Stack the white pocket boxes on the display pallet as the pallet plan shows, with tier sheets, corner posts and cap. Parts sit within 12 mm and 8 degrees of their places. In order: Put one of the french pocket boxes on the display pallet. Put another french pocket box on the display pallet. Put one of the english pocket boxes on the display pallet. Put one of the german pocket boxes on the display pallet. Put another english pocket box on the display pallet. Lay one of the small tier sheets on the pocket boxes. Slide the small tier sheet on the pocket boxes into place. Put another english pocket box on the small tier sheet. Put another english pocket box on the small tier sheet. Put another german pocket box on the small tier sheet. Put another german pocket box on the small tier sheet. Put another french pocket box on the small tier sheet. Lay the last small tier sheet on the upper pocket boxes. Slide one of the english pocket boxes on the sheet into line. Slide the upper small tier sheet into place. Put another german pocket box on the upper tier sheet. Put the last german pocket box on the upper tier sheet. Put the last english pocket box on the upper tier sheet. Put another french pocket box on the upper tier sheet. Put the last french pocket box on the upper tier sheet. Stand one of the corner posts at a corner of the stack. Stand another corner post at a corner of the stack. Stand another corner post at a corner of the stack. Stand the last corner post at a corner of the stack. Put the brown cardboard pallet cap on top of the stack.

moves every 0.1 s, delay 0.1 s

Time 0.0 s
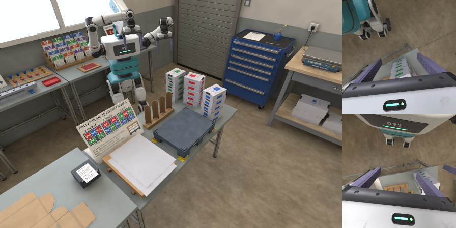C539 R424661662500600500588500548128e351608647 L488685705500600500588500548128e497638776

hold
R500497500 L500497500
R500490500e500491500 L500490500e500491500
R500482500e500482500 L500482500e500482500
R500477500e500478500 L500477500e500477500
R500477500e500479501 L500477500e499477500
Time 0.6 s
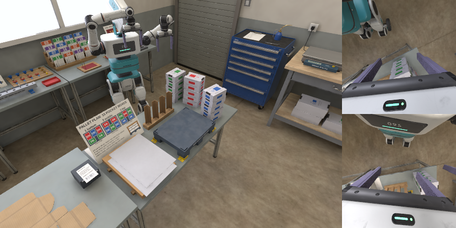C539 R424655662500600500588500548128e352605647 L488679705500600500588500548128e497634776

R500479500e500480500 L500480500e500479500
R500486500e499481499 L500486500e502484500
R500494500e499489499 L500494500
hold
hold
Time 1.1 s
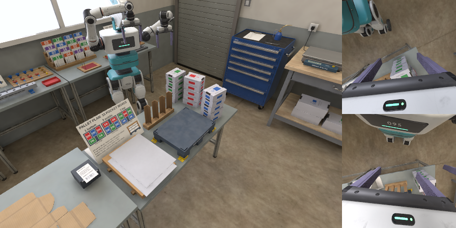C539 R424647662500600500588500548128e351595647 L488672705500600500588500548128e497624776

hold
hold
hold
B501500503
B502500509
B503500515
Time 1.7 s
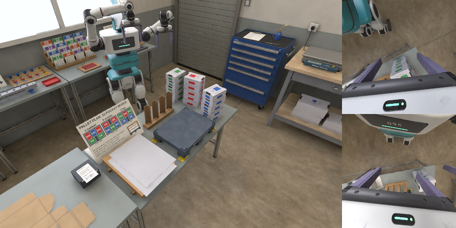C539 R424647662500600500588500548128e352595647 L488672705500600500588500548128e497625777

B505500520
B506500525
L500500500 B508500531
B509500536
R501500501 B510501541
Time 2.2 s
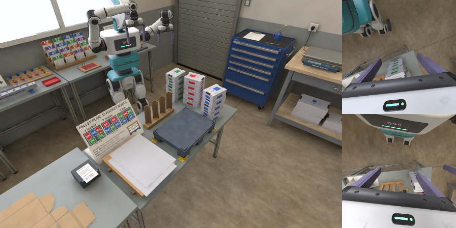C539 R431647663500600500583500557128e360595642 L491672713500600500583500556128e494625784

B511501546
B512501551
B513500555
L500500501 B514500559
B515501564
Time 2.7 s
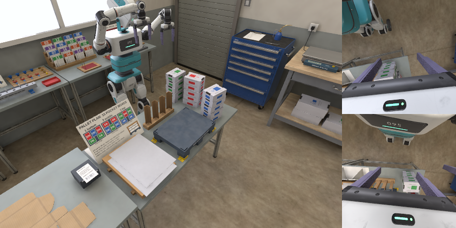C539 R446647669500600500570500571128e379595635 L494672729500600500570500571128e484625799

B516501567
B517501570
B518501573
B518502576
B519502579
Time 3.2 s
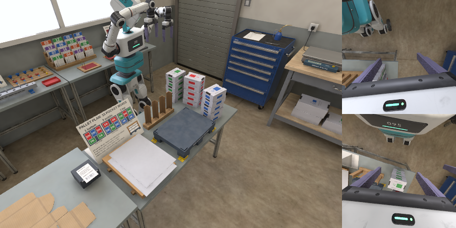C539 R462647680500600500551500586128e407595631 L494672749500600500551500586128e466625816

B519501581
B519501582
B520502583
B520502584
B520501584
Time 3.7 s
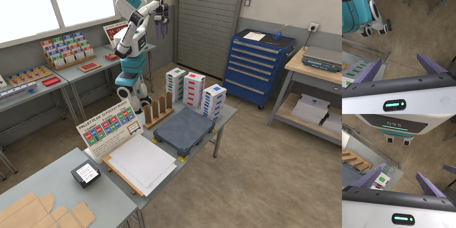C539 R479647701500600500519500598128e440595635 L486672778500600500519500598128e440625830

B520501584
R499500500 B520502584
B520502584
B520501583
B520501581
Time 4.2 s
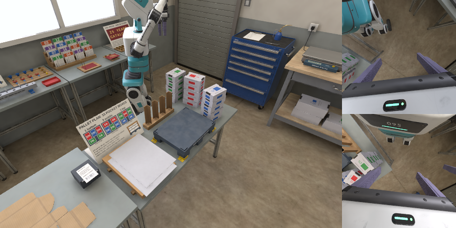C539 R487647726500600500487500599128e472595651 L470672801500600500487500599128e409625835

B519501579
B518502577
B518502574
B517501571
B516501568
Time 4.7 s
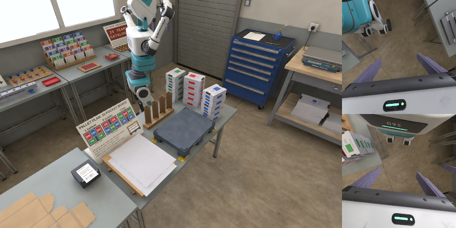C539 R488647749500600500458500591128e496595674 L449672816500600500458500591128e381625831

B515501565
B515501561
R500500500 B514500557
B512500552
B511500548
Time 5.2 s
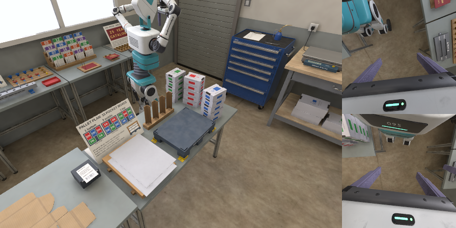C539 R484647767500600500438500579128e509595697 L431672823500600500438500579128e360625821

B510501543
B509501538
L501500500 B508500533
B507500527
R501500499 B506500522
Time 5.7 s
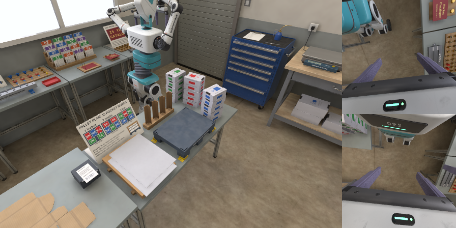C539 R479647778500600500427500568128e515595713 L418672825500600500427500568128e347625812

B504500516
L500500501 B502500511
hold
B505500501
B517500500
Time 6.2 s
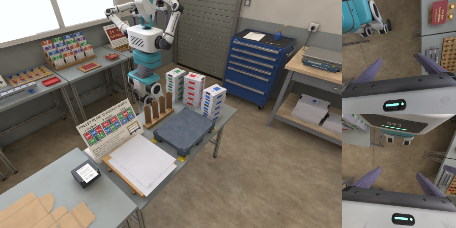C539 R477647781500600500424500565128e516595719 L414672826500600500424500565128e344625809

B532500500
B545500500
B554500500
B558500500
B557500500
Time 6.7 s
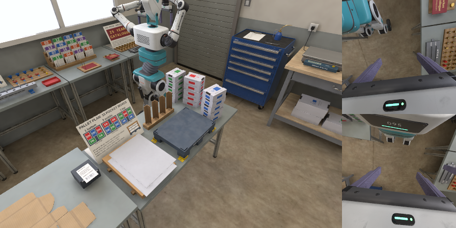C539 R491647798500600500424500565128e529595733 L429672842500600500424500565128e356625823

B552500500
L500500499 B544500500
B532500500
B518500500
B506500500
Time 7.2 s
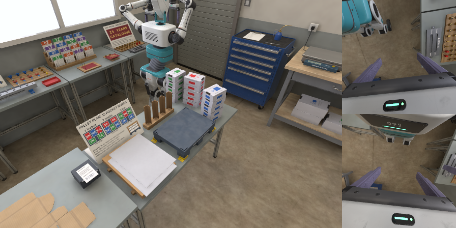C539 R508648817500600500424500565128e546595753 L445672861500600500424500565128e373624843

B503500497
B507500493
B513500488
B519500484
B524499480
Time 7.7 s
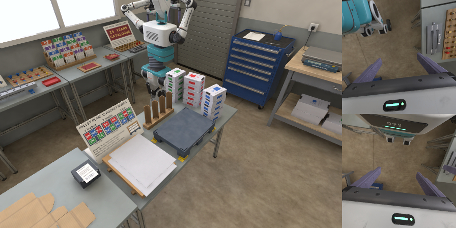C539 R512647818500600500426500567128e549595755 L450672864500600500426500567128e378625848

R501500500 B528499476
B532499472
B536499468
B540499465
L501500500 B544499461
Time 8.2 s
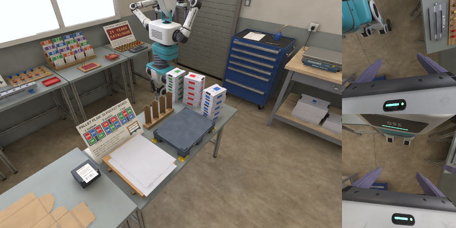C539 R531647825500600500433500575128e560595758 L474672878500600500433500575128e399625868

B547498458
R501500500 B551498455
L501500500 B554498452
B557497449
B560497447
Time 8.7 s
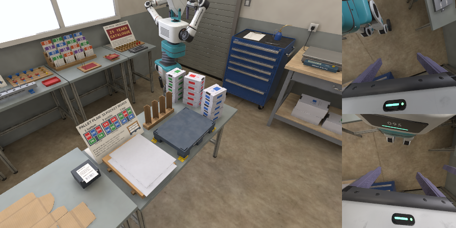C539 R562647833500600500447500585128e578595761 L515672894500600500447500585128e438624896

B563497444
B566496442
B568496440
B569496439
R500500499 B570496438
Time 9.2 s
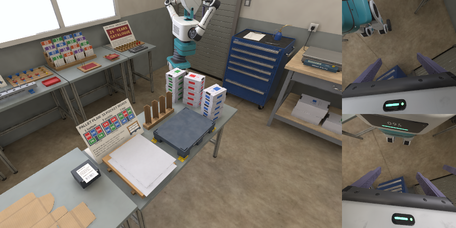C539 R604647834500600500467500594128e604595761 L572672904500600500467500594128e496624923

B572496437
B573496435
B573496435
B574495435
B574495435
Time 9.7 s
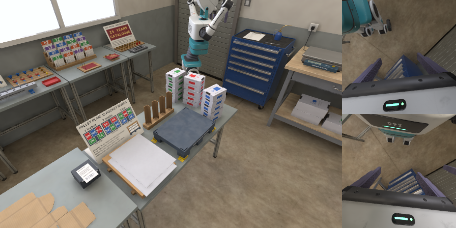C539 R649647825500600500491500600128e631595754 L635672901500600500491500600128e566624937

B573496435
B573496435
B572496436
B571496437
B569496439
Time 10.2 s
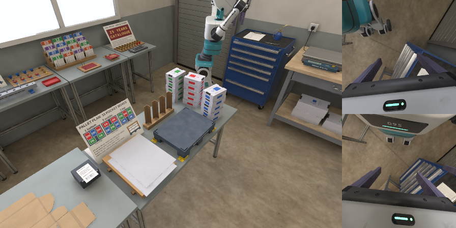C539 R691647805500600500516500599128e656595740 L697672881500600500516500599128e639624934

B567496440
B565496442
B563497444
B561497447
B558498449
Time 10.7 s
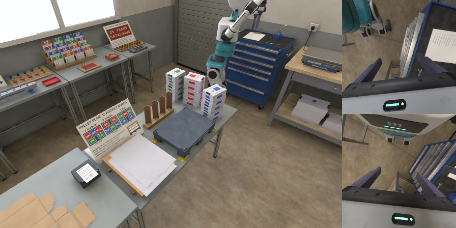C539 R724647778500600500538500593128e675595722 L746672851500600500538500593128e702624915

B555498452
B551498455
B547498458
B544498461
B540499464
